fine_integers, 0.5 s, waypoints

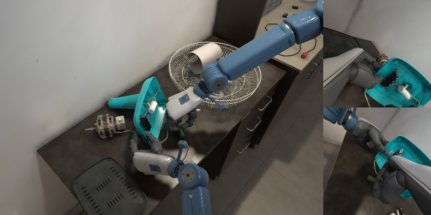R 704 -120 769, 1 0 -100, 49 87 1, 0, tips 24 51 154, 26 81 156, 9 61 97, -14 57 87, -29 57 79. L 763 33 817, 81 -53 -27, -51 -85 14, 1, tips 23 -56 175, 34 -80 177, 9 -76 177, -14 -61 79, -31 -59 73. Camera 324 402 1636, 45 -48 -75, -72 -69 2
70412,-12008,76886,7855,30330,80,0,2426,5124,15393,2568,8147,15628,941,6128,9676,-1355,5714,8696,-2949,5685,7854,76341,3295,81678,21529,-4713,15671,122,2286,-5554,17509,3386,-7998,17742,923,-7614,17721,-1393,-6086,7926,-3146,-5932,7255

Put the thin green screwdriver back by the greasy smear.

70352,-12046,78253,7862,30342,57,41,2630,6519,14786,2859,6802,14940,940,6174,9065,-1434,5850,8068,-2987,5846,7365,76249,3209,81578,21407,-4904,15723,0,1926,-7256,16892,3136,-6711,17246,856,-6905,17397,-1415,-6111,7986,-3076,-5894,7343
